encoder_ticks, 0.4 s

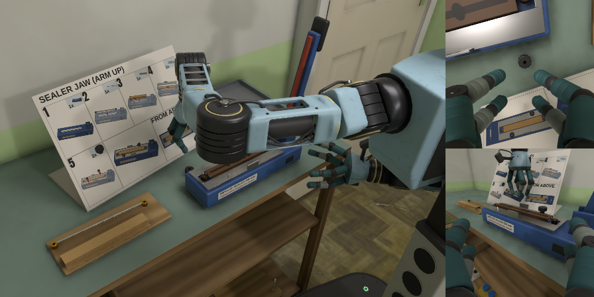R joints -29 11 -65 118 -67 -8 135, 206 196 93, 56 83 -1, 83 -56 1, 112, tips 19 -66 131, 19 66 131, -19 66 131, -19 -66 131. L joints 43 94 -48 108 -89 84 106, 385 464 100, 0 0 -100, -2 100 0, 32, tips 19 24 131, 19 -24 131, -19 -24 131, -19 24 131. Torso joints 653. Base. Camera -430 750 757, 71 -33 -62, -39 -92 4
1719,2173,1304,3387,1281,1956,3586,112,19,-66,131,19,66,131,-19,66,131,-19,-66,131,2534,3120,1499,3274,1035,3002,3251,32,19,24,131,19,-24,131,-19,-24,131,-19,24,131,653,0,0,2048

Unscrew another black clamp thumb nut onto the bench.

1720,2174,1303,3387,1282,1955,3585,112,19,-66,131,19,66,131,-19,66,131,-19,-66,131,2540,3128,1518,3325,1045,3022,2964,32,19,24,131,19,-24,131,-19,-24,131,-19,24,131,653,0,0,2048
